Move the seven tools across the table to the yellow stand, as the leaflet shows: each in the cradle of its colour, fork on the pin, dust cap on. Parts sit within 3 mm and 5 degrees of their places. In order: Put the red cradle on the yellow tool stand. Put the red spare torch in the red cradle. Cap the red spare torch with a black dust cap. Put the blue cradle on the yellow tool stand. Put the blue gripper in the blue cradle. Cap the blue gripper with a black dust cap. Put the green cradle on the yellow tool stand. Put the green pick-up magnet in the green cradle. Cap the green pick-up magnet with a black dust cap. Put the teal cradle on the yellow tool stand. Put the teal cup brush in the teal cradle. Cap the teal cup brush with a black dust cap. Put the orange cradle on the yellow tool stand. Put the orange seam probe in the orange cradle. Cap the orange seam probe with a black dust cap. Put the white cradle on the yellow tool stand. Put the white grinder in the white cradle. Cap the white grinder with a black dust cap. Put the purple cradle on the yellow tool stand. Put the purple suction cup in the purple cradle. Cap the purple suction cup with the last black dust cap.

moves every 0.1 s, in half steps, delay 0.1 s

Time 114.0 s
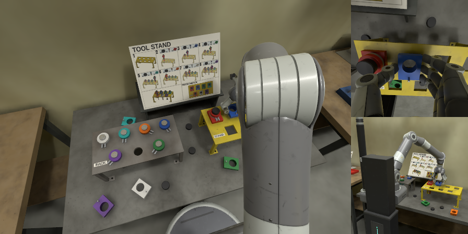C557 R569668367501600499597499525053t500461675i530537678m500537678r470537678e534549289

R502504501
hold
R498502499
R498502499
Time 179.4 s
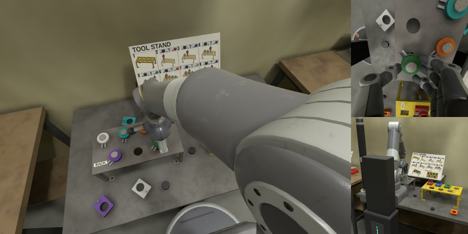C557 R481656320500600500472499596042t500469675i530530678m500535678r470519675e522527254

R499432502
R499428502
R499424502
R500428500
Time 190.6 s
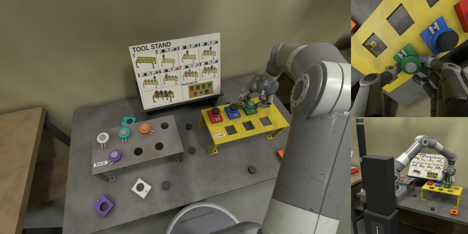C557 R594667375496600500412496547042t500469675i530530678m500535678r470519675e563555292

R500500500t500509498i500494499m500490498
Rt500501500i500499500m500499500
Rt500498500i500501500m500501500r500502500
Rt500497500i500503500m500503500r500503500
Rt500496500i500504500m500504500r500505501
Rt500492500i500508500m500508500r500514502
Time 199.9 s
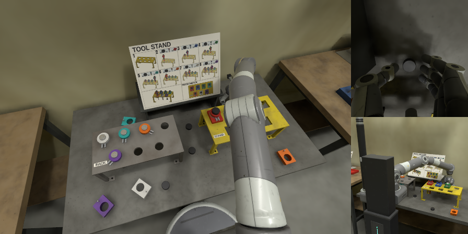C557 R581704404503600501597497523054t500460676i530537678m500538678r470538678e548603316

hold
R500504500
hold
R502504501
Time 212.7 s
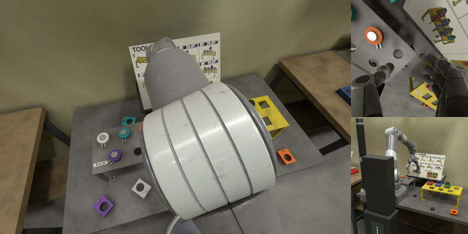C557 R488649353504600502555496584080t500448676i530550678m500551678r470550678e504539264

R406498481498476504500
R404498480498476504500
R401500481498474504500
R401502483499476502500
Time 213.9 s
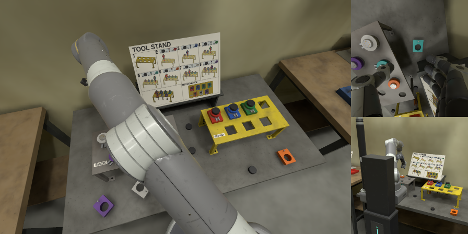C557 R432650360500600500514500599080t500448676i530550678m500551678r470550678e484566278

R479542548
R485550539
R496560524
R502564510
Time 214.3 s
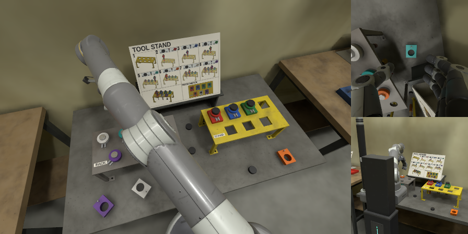C557 R427658370500600500515500599080t500448676i530550678m500551678r470550678e483586289

R503552503
R502536501
R502518501
hold
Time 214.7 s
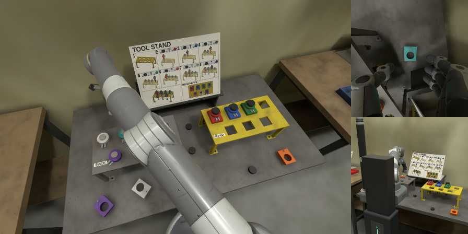C557 R427670371500600500515500599080t500448676i530550678m500551678r470550678e482590290

hold
hold
hold
R502510501
R504524502500498500500
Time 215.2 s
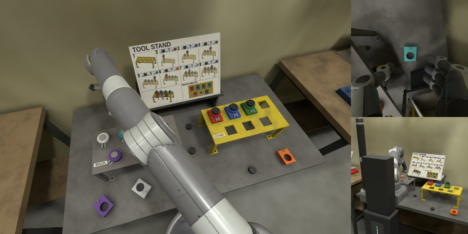C557 R427670372500600501515499599080t500448676i530550678m500551678r470550678e482590290

R504534502
R503538503500498500500
R500546504500496500500
R500556504500496500500
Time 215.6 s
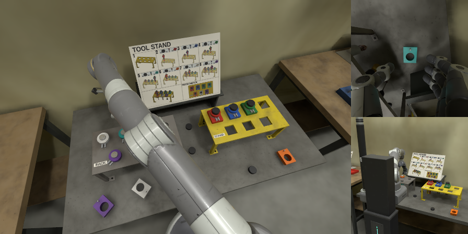C557 R428676372500600500514500599080t500448676i530550678m500551678r470550678e482592291

R503562503
R502562501
R501562498
R501560498
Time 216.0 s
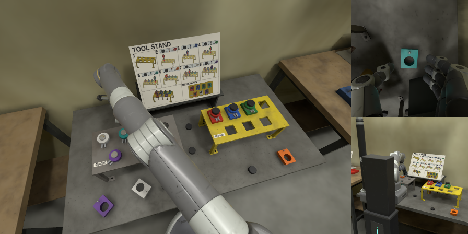C557 R428690373500600500512500599080t500448676i530550678m500551678r470550678e482600293

R500546500
R500532500
R500522500
R501516498
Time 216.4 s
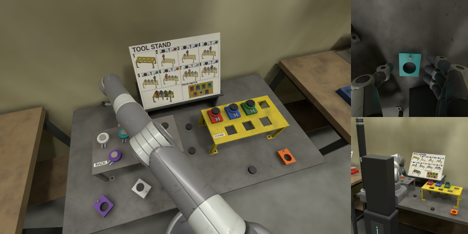C557 R428700372500600500512500599080t500448676i530550678m500551678r470550678e482606293

R500510500
R500506500500498500500
hold
hold
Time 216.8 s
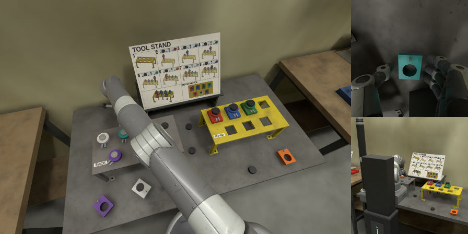C557 R428704372500600500511500599080t500448676i530550678m500551678r470550678e482608294

R500500500
hold
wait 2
Rt500504500i500496500m500496500r500496500
Rt500512500i500488500m500488500r500488500
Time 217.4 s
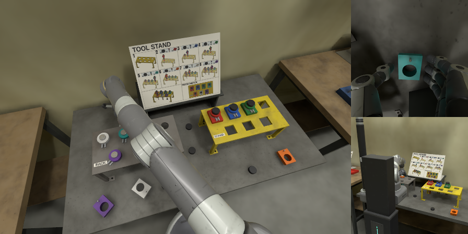C557 R428704372500600500511500599080t500448676i530550678m500551678r470550678e482608294

Ri500488500m500488500r500488500
Rt500512500i500488500m500488500r500488500
Rt500502500i500499500m500499500r500499500
Rt500507498i500497499m500497499r500497499
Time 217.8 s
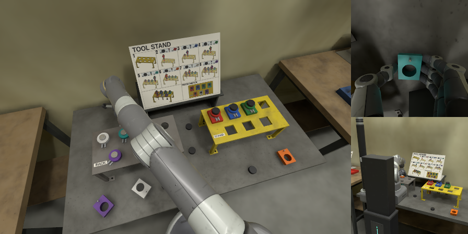C557 R428704372500600500511500599056t500459676i530538678m500538678r470538678e482608294

Rt500512497i500495499m500495499r500495499
Rt500516496i500492498m500492498r500492498
Rt500514497i500492499r500492499
Rt500515497i500490499m500491499r500490499
hold
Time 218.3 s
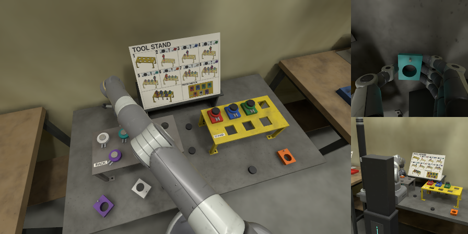C557 R428704372500600500511500599053t500461675i530538678m500538678r470538678e482608294

hold
Ri500491498
R500498500
R500492500
R500484500
R498472499
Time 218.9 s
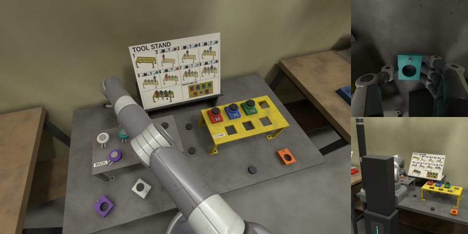C557 R428703372500600500511500599053t500461676i530537678m500537678r470537678e482608294

R498460499
R498450499
R496444498
R493422497
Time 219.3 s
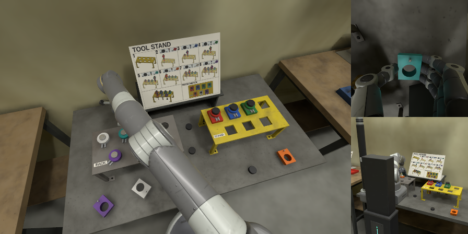C557 R428695372500600500511500599053t500461676i530537678m500537678r470537678e481602293

R492404494
R493392495
R499392497
R501390498
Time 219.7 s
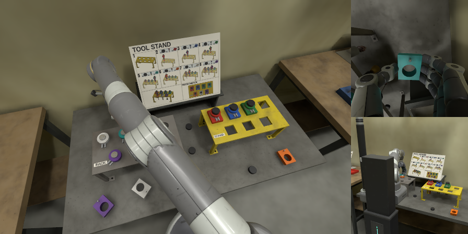C557 R426675371500600501511499599053t500461676i530537678m500537678r470537678e482593291

R504394495
R509416480
R515442465
R516466459e496420453
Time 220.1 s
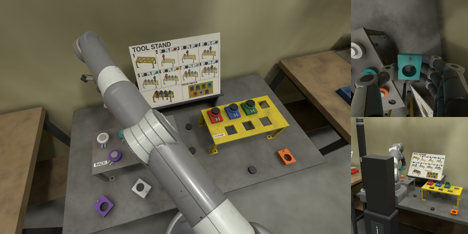C557 R427653370500600500511500599053t500461676i530537678m500537678r470537678e483583288

R514484462
R508496475
hold
R501500498
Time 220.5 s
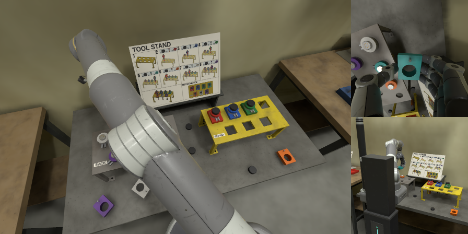C557 R429649362500600500511500599053t500461676i530537678m500537678r470537678e483569280

hold
hold
R509498484
R518500462
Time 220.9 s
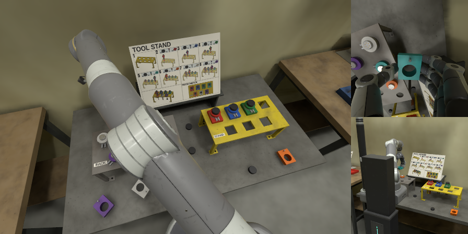C557 R430649362500600500511500599053t500461676i530537678m500537678r470537678e483569279

R533496443500494500500
R549498432500482500500
R565498434500474500500
R583498449500470500500
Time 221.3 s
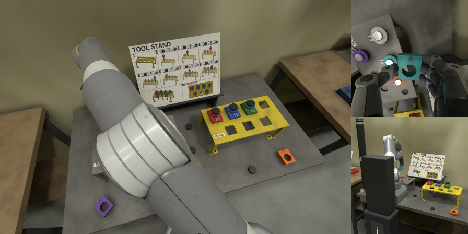C557 R437649350500600500504500600053t500461676i530537678m500537678r470537678e487554269

R599498468498468499500
R604500490498466499500
R606500507498466499500
R606500511498466499500
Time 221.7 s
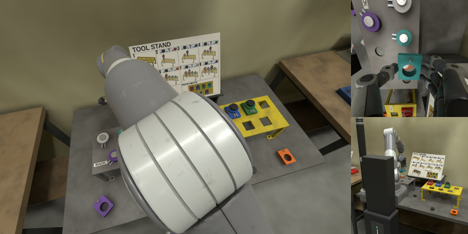C557 R458649343499600501479499598053t500461676i530537678m500537678r470537678e500540262

R607500514499466497500
R610502513499466497500
R609502510498466499500
R606500511500466500500
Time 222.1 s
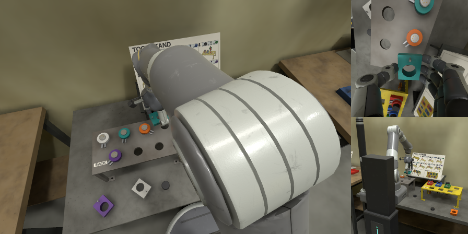C557 R479649345499600500457499590053t500461676i530537678m500537678r470537678e512534263

R606498511500466500500e539488500
R606496511498466499500
R607496514499466497500
R608498518501466498500
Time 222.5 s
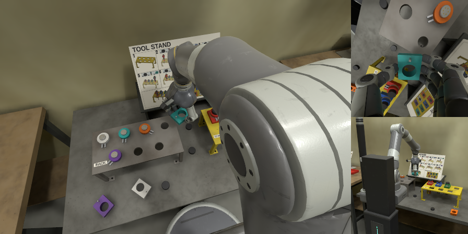C557 R506649348499600499432500573053t500461676i530537678m500537678r470537678e522531264

R607500520500466500500
R603500523500466500500
R602500526501466498500
R603498529501468498500
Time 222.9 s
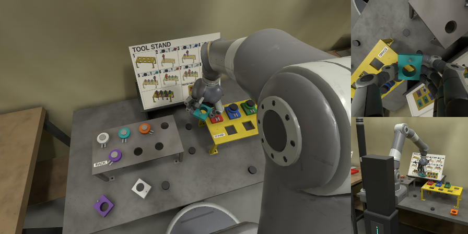C557 R530649352499600500415499552053t500461676i530537678m500537678r470537678e531531267

R605498530500468500500
R607500531500466500500
R607500531501466498500
R605498530501466498500
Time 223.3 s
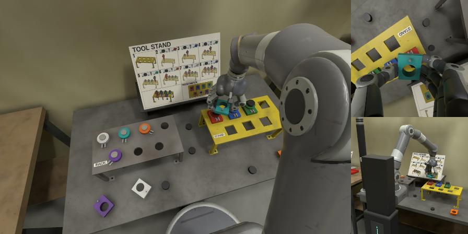C557 R553649359499600499404499528053t500461676i530537678m500537678r470537678e541534273

R605498530500466500500
R604498532500466500500e545528532
R604498532503466499500
R602498531503466499500
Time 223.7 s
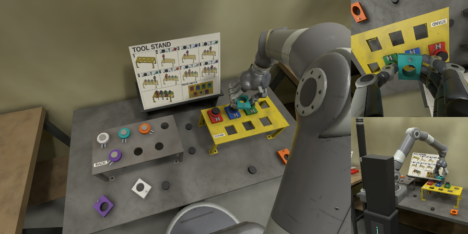C557 R577649366499600499400499502053t500461676i530537678m500537678r470537678e551540280

R603498529500470500500
R600500530500478500500
R597508529503486499500
R590524528503494499500
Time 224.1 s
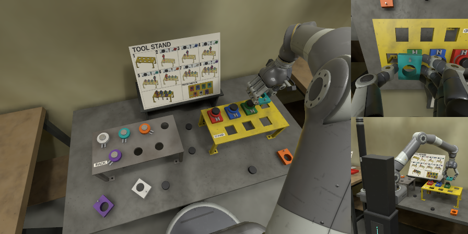C557 R600648373499600499402499479053t500461676i530537678m500537678r470537678e564548287

R571544522
R536566511
R507568503
R497554501
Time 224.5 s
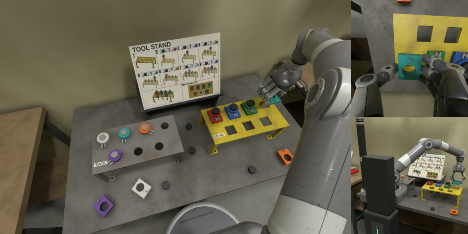C557 R616658378499600499403499476053t500461676i530537678m500537678r470537678e573560294

R497534501
R498514499
R496502498e492500503
hold
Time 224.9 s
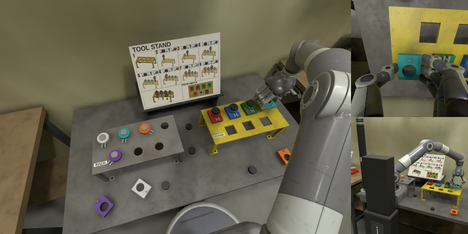C557 R615666378500600499403499476053t500461676i530537678m500537678r470537678e574562295

hold
hold
R500500500500498500500
R499504502499498502500
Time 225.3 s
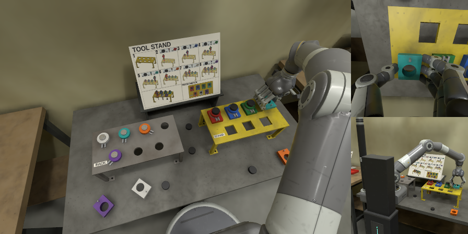C557 R615666378500600500403499476053t500461676i530537678m500537678r470537678e573562295

hold
R502504501501500503500
R499504502
R499504502
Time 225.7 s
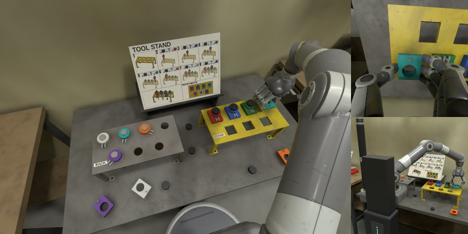C557 R615667378499600499403498475053t500461676i530537678m500537678r470537678e573563296

R499502502500498500500
hold
hold
hold
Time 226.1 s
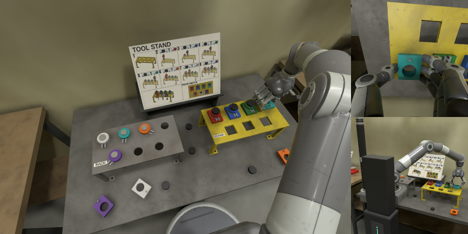C557 R615668378498600500403498475053t500461676i530537678m500537678r470537678e574564296

hold
R500500500
R503500499
R503502499
R500502500
R500502500
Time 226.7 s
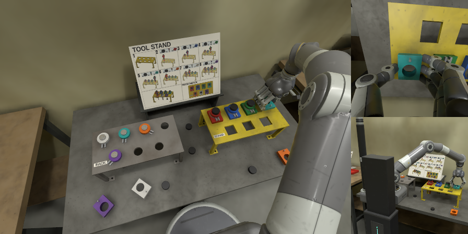C557 R615668378498600500403498475053t500461676i530537678m500537678r470537678e574564296

R500502500
R500504500
R498504499
R498504499
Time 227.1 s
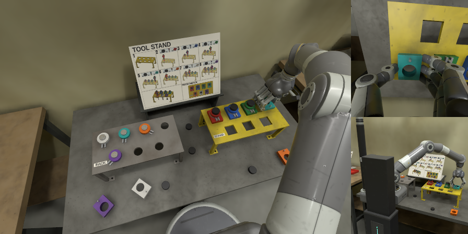C557 R615669378498600500403498475053t500461676i530537678m500537678r470537678e574564296

R498506499
R500500500
hold
R500500500
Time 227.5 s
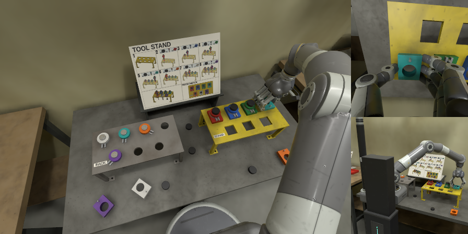C557 R615669378498600500403498475053t500461676i530537678m500537678r470537678e574564296

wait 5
R498502499
Rt500514498m500492498r500491498
hold
hold
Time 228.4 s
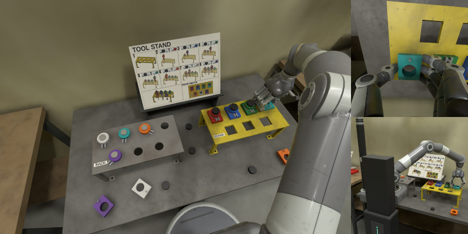C557 R615669378498600500403498475053t500461676i530537678m500537678r470537678e574564296

hold
R498500499
R498502499
hold
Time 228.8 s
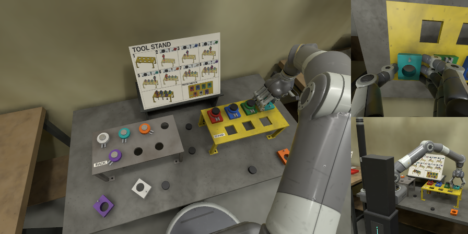C557 R615670378498600500403498475053t500460676i530536678m500536678r470536678e574564296

R500502500
R500502500
R500502500
R498502499
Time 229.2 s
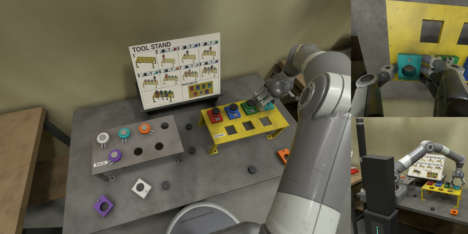C557 R615670378498600500403498475053t500460676i530536678m500536678r470536678e574564296

R498502499
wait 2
R500498500t500510498i500495499m500495499r500495499
Rt500502500i500499500m500499500r500499500
R500498500t500499500i500501500m500501500r500501500
Rt500498500i500503500m500503500r500502500
Rt500497500i500504500m500504500r500503500
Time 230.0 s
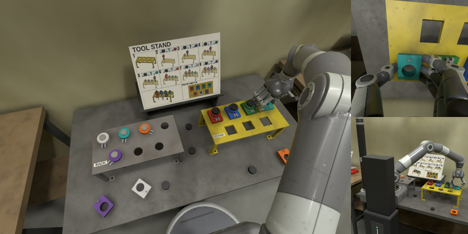C557 R615670378498600500403498475055t500459677i530537678m500537678r470537678e574565296

Ri500503500m500503500r500503500
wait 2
Rr500501500
Rt500500499
hold
R500494500
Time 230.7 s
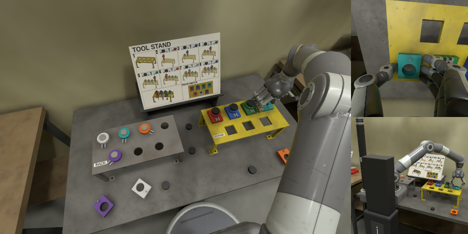C557 R615670378498600500403498475061t500456676i530540678m500540678r470540678e574565296

R499486502m500501500
R499478502
R500472500
R500460500
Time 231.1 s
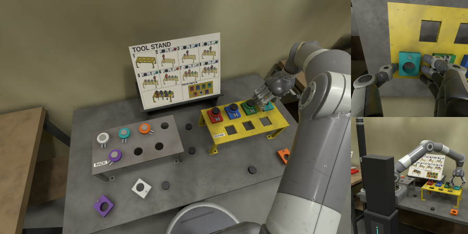C557 R615667378498600500403498475061t500456676i530540678m500541678r470540678e574564296

R500450500
R494448498
R483452495
R451466488499506502500
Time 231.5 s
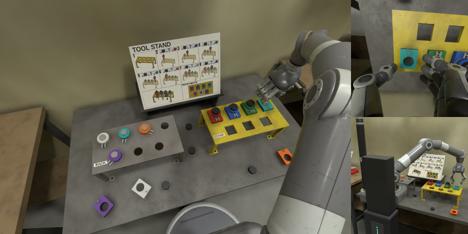C557 R614656378498600500403498475061t500456676i530540678m500541678r470540678e573560294

R417478480500512500500
R400488474500514500500
R397492475498516499500
R399498476497516501500
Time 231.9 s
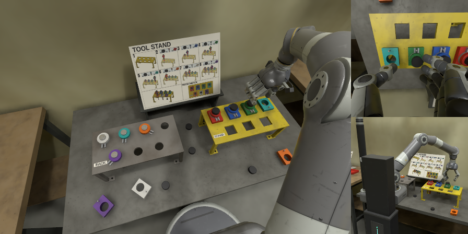C557 R596652373498600501401498483061t500456676i530540678m500541678r470540678e564549288

R397502477497516501500
R396502475500516500500
R396500473500516500500e446472474
R396498475497516501500
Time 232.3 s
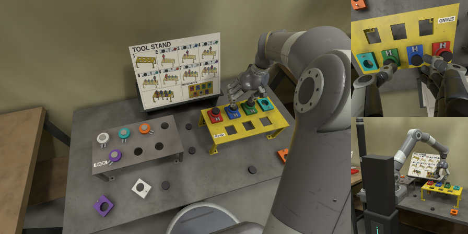C557 R572652368498600501400498496061t500456676i530540678m500541678r470540678e552541282

R397498477497516501500
R398498478500516500500
R397498477500516500500
R395498476499518502500
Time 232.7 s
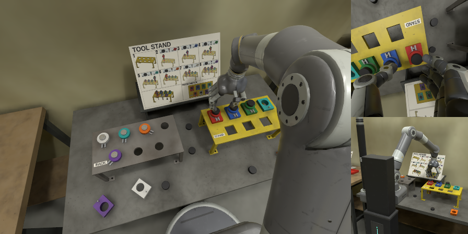C557 R549651363498600501400498509061t500456676i530540678m500541678r470540678e542537276

R395502476499518502500
R395502476498516499500
R395500476498516499500
R395500476500516500500
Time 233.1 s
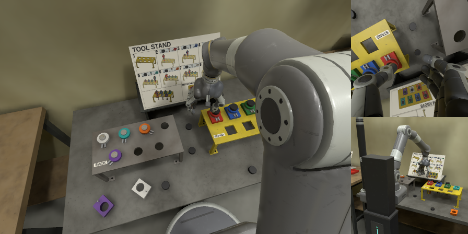C557 R525652357499600500403499523061t500456676i530540678m500541678r470540678e533534272

R397498475500516500500
R397498475499516502500
R396500475499516502500e456502485
R400502474500516500500
